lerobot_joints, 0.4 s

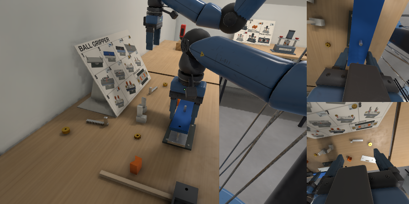R joints 13 19 93 0 -112 -13, 530 -319 236, 0 0 -100, 0 -100 0, 94. L joints -41 -6 100 0 -94 -50, 318 7 107, 0 0 -100, -100 2 0, 56. Torso joints 845. Base. Camera 292 459 426, 23 -82 -52, -95 -30 6
{"right_j1.pos": 12.9, "right_j2.pos": 18.9, "right_j3.pos": 92.7, "right_j4.pos": 0.0, "right_j5.pos": -111.5, "right_j6.pos": -12.9, "right_grip.pos": 100, "left_j1.pos": -41.3, "left_j2.pos": -6.3, "left_j3.pos": 100.4, "left_j4.pos": 0.0, "left_j5.pos": -94.2, "left_j6.pos": -50.0, "left_grip.pos": 59, "t1.pos": 845.2, "forward.pos": 0.0, "left.pos": 0.0, "turn_left.pos": 0.0}

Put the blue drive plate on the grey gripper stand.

{"right_j1.pos": 12.9, "right_j2.pos": 18.8, "right_j3.pos": 92.7, "right_j4.pos": 0.0, "right_j5.pos": -111.6, "right_j6.pos": -12.9, "right_grip.pos": 100, "left_j1.pos": -41.1, "left_j2.pos": -6.4, "left_j3.pos": 99.8, "left_j4.pos": 0.2, "left_j5.pos": -93.3, "left_j6.pos": -50.3, "left_grip.pos": 49, "t1.pos": 845.3, "forward.pos": 0.1, "left.pos": 0.0, "turn_left.pos": 0.0}
